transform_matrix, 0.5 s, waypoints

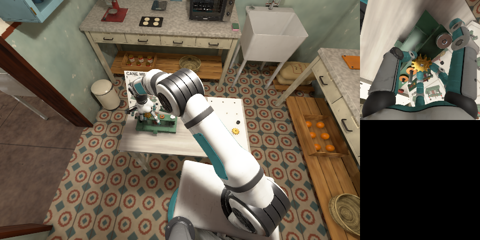R 457 503 111, 0 -1 -100, 99 -13 0, 43, tips 0 -24 146, 89 -29 145, 18 26 146, -19 26 146, -89 -29 145. Base. Camera 8 204 926, 49 10 -87, 20 -98 0
matrix: 0.132 0.991 0.002 0.457 0.991 -0.132 -0.005 0.503 -0.005 0.003 -1.000 0.111; gripper: 0.043; thumb: 0.000 -0.024 0.146; index: 0.089 -0.029 0.145; middle: 0.018 0.026 0.146; ring: -0.019 0.026 0.146; little: -0.089 -0.029 0.145
base: 0.000 0.000 0.000

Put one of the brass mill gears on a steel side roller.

matrix: 0.132 0.991 0.003 0.457 0.991 -0.132 -0.005 0.503 -0.004 0.004 -1.000 0.111; gripper: 0.049; thumb: 0.000 -0.029 0.146; index: 0.092 -0.030 0.143; middle: 0.021 0.030 0.147; ring: -0.021 0.030 0.147; little: -0.092 -0.030 0.143
